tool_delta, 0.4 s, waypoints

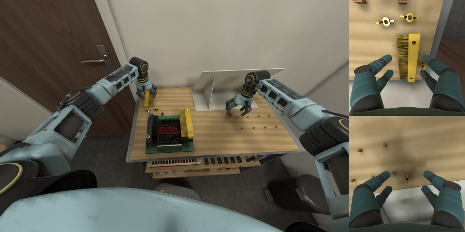R 351 532 413, 0 100 0, -99 0 12, 66, tips 18 -41 131, 19 41 131, -19 41 131, -19 -41 131. L -171 531 547, -1 99 14, -100 0 -5, 60, tips 19 38 131, 19 -38 131, -19 -38 131, -19 37 131. Base. Head 11 54. Camera 611, 0 81 58, 100 0 0

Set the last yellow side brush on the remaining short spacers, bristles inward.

R500500500500500500501t500500500i500500500m500500500r500500500 L505501509500500500510t500505500i500495500m500495500r500506500 B500500500 E499500
